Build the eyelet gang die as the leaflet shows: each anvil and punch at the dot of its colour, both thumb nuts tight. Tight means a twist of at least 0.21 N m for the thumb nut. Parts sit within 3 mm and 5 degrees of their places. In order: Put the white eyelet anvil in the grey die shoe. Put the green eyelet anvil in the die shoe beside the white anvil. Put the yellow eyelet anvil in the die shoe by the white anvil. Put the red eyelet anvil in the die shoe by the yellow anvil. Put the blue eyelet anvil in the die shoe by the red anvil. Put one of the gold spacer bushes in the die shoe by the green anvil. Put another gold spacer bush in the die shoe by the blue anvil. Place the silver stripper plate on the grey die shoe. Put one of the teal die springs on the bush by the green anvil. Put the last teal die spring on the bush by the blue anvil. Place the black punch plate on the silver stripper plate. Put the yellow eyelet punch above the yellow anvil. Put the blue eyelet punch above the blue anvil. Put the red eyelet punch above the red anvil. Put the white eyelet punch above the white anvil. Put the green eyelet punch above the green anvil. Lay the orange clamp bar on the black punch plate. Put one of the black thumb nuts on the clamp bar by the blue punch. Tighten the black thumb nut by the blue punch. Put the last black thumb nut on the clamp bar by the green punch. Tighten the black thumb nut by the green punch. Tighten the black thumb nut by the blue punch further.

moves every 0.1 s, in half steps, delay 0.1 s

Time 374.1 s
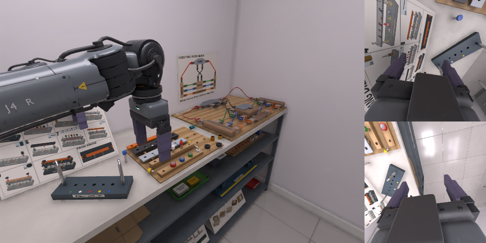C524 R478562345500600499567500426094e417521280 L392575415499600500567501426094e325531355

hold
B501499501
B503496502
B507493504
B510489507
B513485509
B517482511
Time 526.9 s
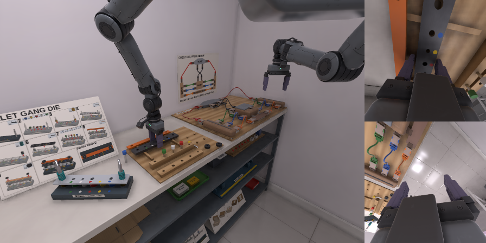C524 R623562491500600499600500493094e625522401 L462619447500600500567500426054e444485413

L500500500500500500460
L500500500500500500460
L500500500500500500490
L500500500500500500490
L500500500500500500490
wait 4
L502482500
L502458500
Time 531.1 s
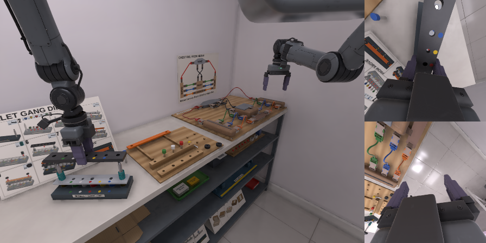C524 R624562491500600499600500493094e625522401 L414590376500600501501501400044e420448351

L500508500
L500512500
L498512500e498506524
L500512500500502500500
L500510498
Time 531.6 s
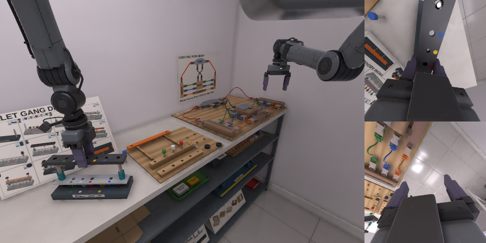C524 R624562491500600499600500493094e625521401 L414593376500600501501501400044e419450357

L500506500
hold
hold
hold
L498500500
L498504500500498500500
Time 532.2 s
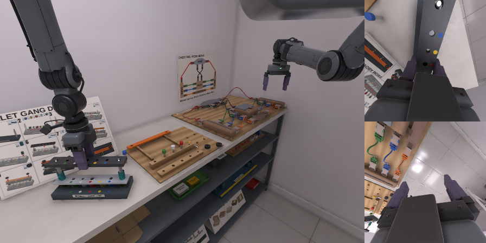C524 R624562491500600499600500493094e625521401 L414595376500600501500501400044e419451359

L500506500e500504516
L500506500
L498506500
L498508500
L500508500
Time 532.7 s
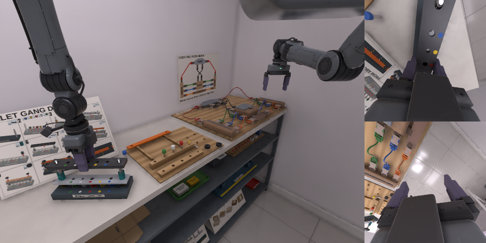C524 R623562491500600499600500493094e625521401 L414597376500600500500500400044e419452362

L500508500
hold
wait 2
L500498500
R500496500 L500494500
L500500502
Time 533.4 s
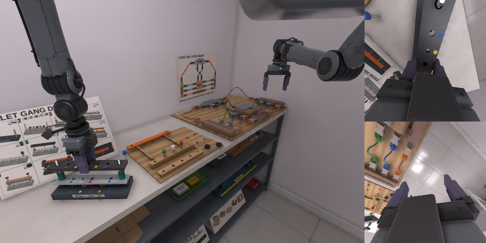C524 R624562491500600499600500493094e625521401 L414599376500600501501501400044e419454364

L498510502
L500514502
L500512502
L498512502
L498510500
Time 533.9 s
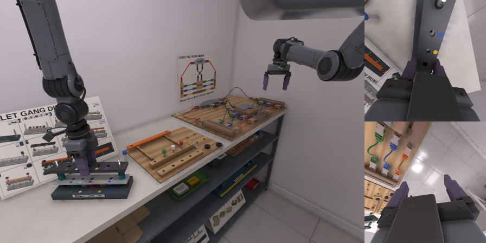C524 R624562491500600499600500493094e625521401 L414602376500600500500500400044e419457367

L500506502
L500504502
hold
hold
hold
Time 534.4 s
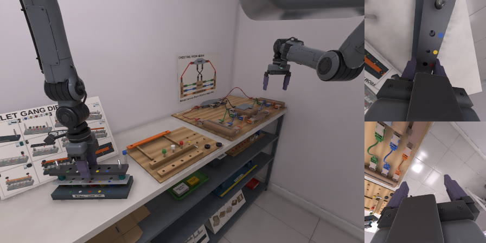C524 R624562491500600499600500493094e625521401 L414603376500600500500500400044e420458369

L500500502500500500515
L500500502500500500510
hold
hold
hold
L500500498
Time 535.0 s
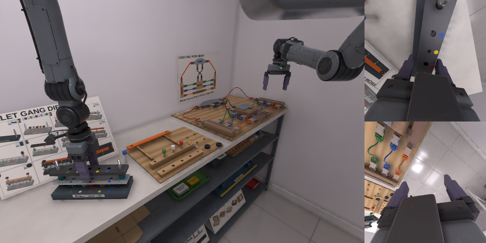C524 R624562491500600499600500493094e625521401 L414603377500600500500500400054e420458369

hold
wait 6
L498504500
hold
L500502500
hold
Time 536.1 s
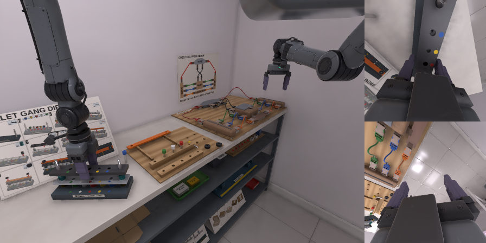C524 R624562491500600499600500493094e625521401 L414604376500600500500500400054e420459369

hold
L502480500
L502458502500498500500
L505444512500492502500
L517442527498486502500
L528462542498478504500
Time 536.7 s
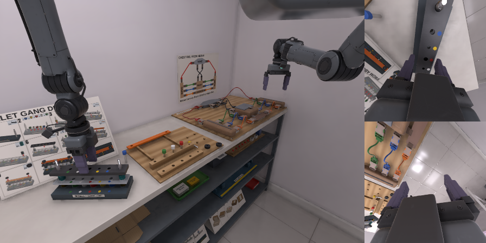C524 R623562491500600499600500493094e625521401 L415595378499600500504500400054e419450360

L533486551498472504500
R500498500 L537498555496470504500
L535498555496470504500
L538496557497470506500
L537496555497470506500
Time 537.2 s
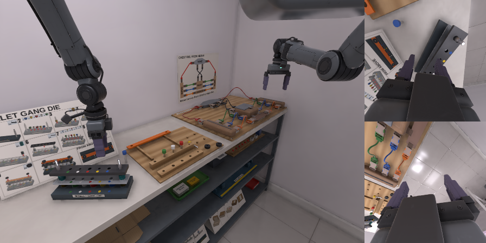C524 R623561491500600499600500493094e625521401 L423591391495600498528499404054e419452363

L538498557498470504500
L537498555498468504500
L538498557497468506500
L538496557497470506500
L540496557496470504500
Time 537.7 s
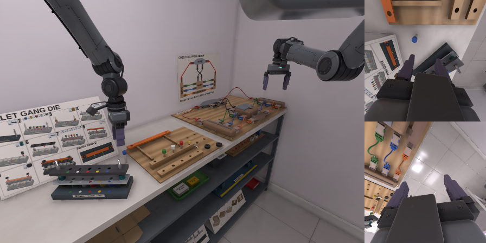C524 R623561491500600499600500493094e625521401 L433590406491599493555499416054e420458374

L537498555496470504500
L537500555497470506500
L537500551496470504500
L538502543494470503500
L537504535492470503500
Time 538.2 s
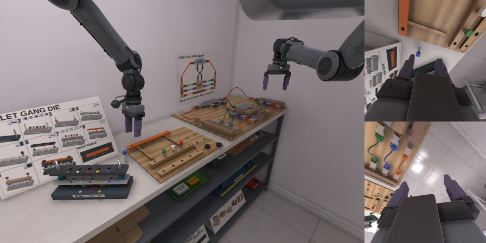C524 R623561491500600499600500493094e625521401 L444589421489599487576500435054e425465388

L539508526490470501500
L536510523490470499500
L536510519490470499500
L538510518490472499500
L538508518490472499500
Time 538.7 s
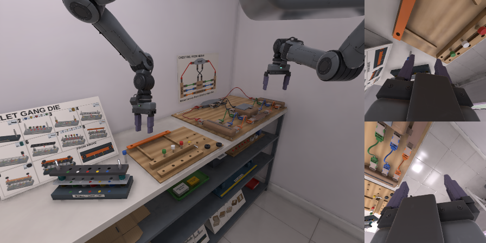C524 R623561491500600499600500493094e625521401 L455592429495597475593495463054e433473403

L538508520490470499500
L536508521488470499500e532514539
L538510518488472499500
L538508520490472499500
L540510518490472499500
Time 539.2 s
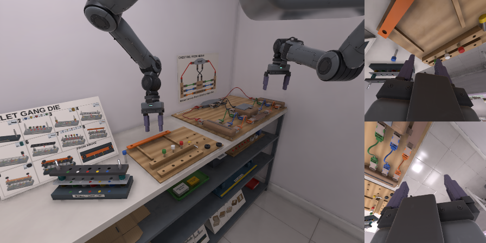C524 R623561491500600499600500493094e625521401 L464594434503594465599492488054e439477411

L540510520490472499500
L540510522490470499500
L538508522490470499500
L540508522490472501500
L540510524490472501500
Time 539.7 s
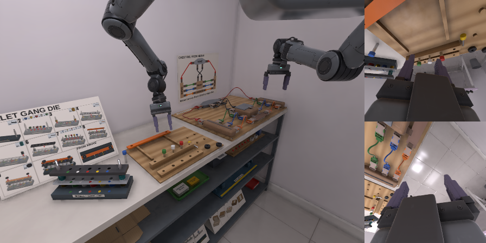C524 R623561491500600499600500493094e625521401 L475596439515590459598491517054e448483417

L540510522490470499500
L538510520490470499500
L536510523490472499500
L538510522490472499500
L540508522490470499500
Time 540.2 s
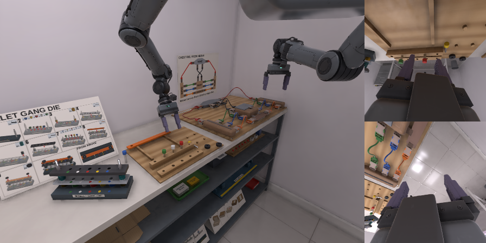C524 R623561491500600499600500493094e625521401 L487599446528585456588495546054e461491424

L538508520490470499500
L538510522492472499500
L540518520492472499500
L538526517490474499500e560522514
L529540505494482501500
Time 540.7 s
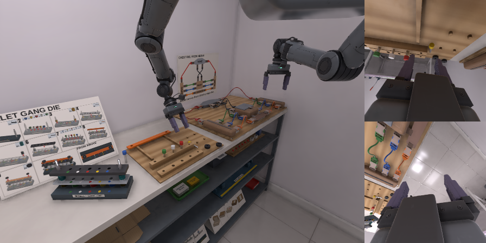C524 R623561491500600499600500493094e625521401 L497602452541581457574499567054e471496426

L518548498
L507546493
L504532498500500500500
L500516500
hold
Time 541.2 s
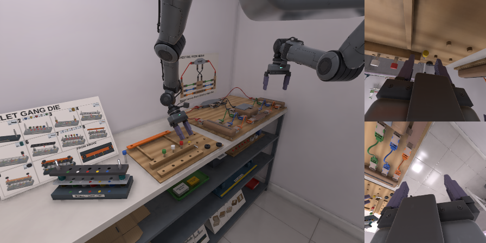C524 R624561491500600499600500493094e625521401 L502613452544579458568501573054e487503427

hold
hold
L504508498500500500474
L508516495500502500500
L511520491
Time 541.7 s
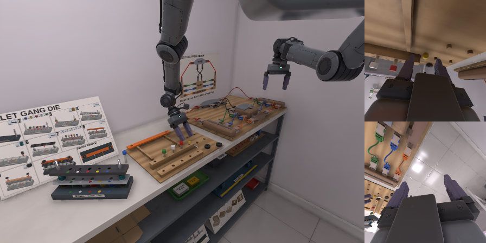C524 R623561491500600499600500493094e625521401 L503615451544580458569501573054e489505427

L511518491
L507516493
L506512495
L503510494
L504508496
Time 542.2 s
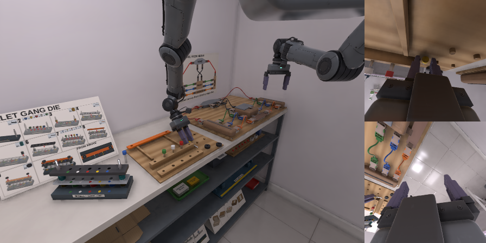C524 R623561491500600499600500493094e625521401 L505619449543580458569501573028e491507425

L504506498
L502502500
hold
hold
L500500500500500500472
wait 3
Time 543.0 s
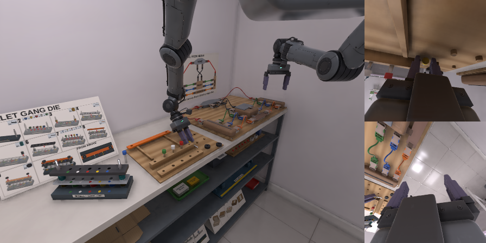C524 R623561491500600499600500493094e625521401 L505620449543580458569501573027e492507425

hold
hold
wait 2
L498482502
L498462502
L496452502
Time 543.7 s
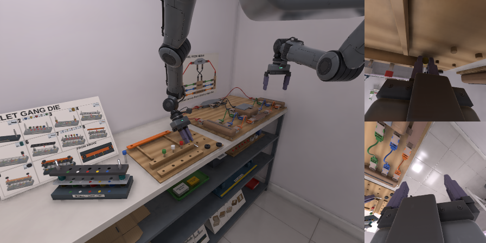C524 R624561491500600499600500493094e625521401 L505617449543580458569501573016e491507425

L496450498e415472494
L494448501500500500500
L486448499504502502500
L475452488509504505500
L464454479513506509500
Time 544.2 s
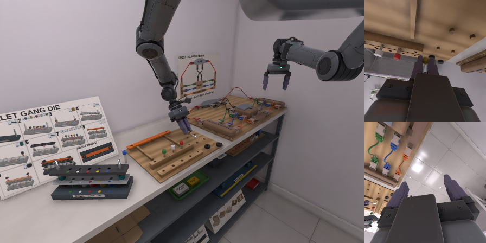C524 R623561491500600499600500493094e625521401 L502604449541582460570500572016e469499423

L457458474517510512500
L453462468519512514500
L450468463522512516500
L448468463524512516500
L446470463524512516500
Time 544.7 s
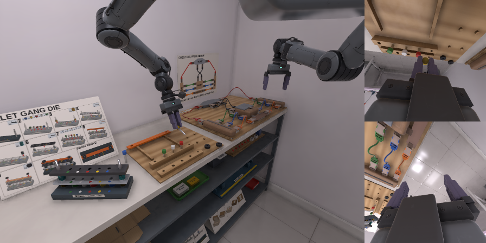C524 R623561491500600499600500493094e625521401 L489593441526593473576498565016e444490408

L444470463522512516500
L444470463522512516500
L446468465522512516500
L444468463522512516500
L444470461524512518500
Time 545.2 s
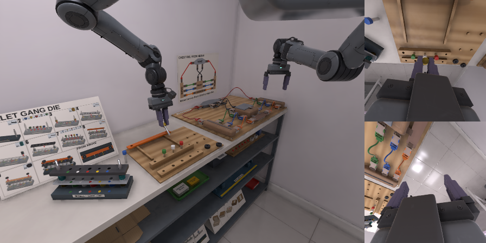C524 R623561491500600499600500493094e625521401 L474585431508599492584498555016e428476392

L444472459524512518500
L446474461524514516500
L446480459525514514500
L443486451525514512500
L444492443527514509500
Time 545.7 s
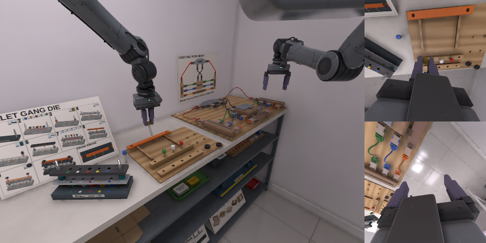C524 R623561491500600499600500493094e625521401 L459578419493599515590499544016e420459375

L446498441527514507500
L446502437527514507500
L444504435529514507500
L441506433529514509500
L442504435529514509500
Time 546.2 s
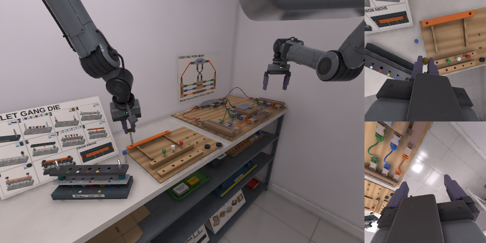C524 R623561491500600499600500493094e625521401 L443578402489591540595498531016e419444365

L444504437529514509500
L444504439527514509500
L446504437527514509500
L448504437529514509500
L461512445525512506500
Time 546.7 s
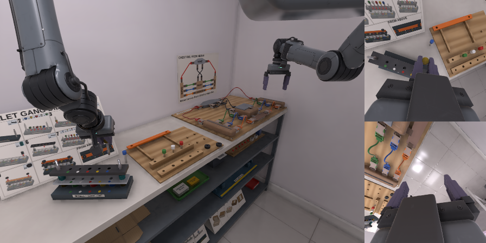C524 R623561491500600499600500493094e625521401 L428578385489577563598500518016e419456365

L476524458516508504500
L488530475508504503500
L497528486e511538485
L500518496
L500508498
